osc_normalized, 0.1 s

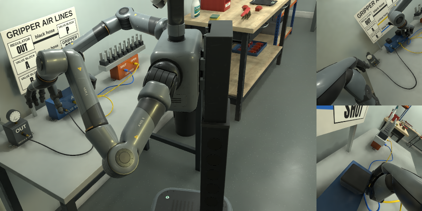R 554 -170 916, 16 16 -97, -39 -90 -21, 0, tips 16 42 121, 24 55 123, 6 58 123, -13 42 60. L 454 300 1138, 0 0 -100, -91 42 0, 96, tips 17 13 122, 29 -106 123, 6 -107 125, -18 -107 121. Base. Camera -122 1115 1687, 19 -83 -53, -98 -19 -6

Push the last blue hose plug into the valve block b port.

[-0.022, 0.009, 0.001, 0.000, 0.000, 0.000, 0.99, 0.000, 0.000, 0.000, 0.000, 0.000, 0.000, 0.000, 0.000, 0.000, 0.000, -0.003, 0.008, 0.000, 0.000, 0.000, 0.000, 0.000, 0.000, -1.00, 0.000, 0.000, 0.000, 0.000, 0.000, 0.000, 0.000, 0.000, 0.000, 0.000, 0.000, 0.000, 0.000, 0.000, 0.000]
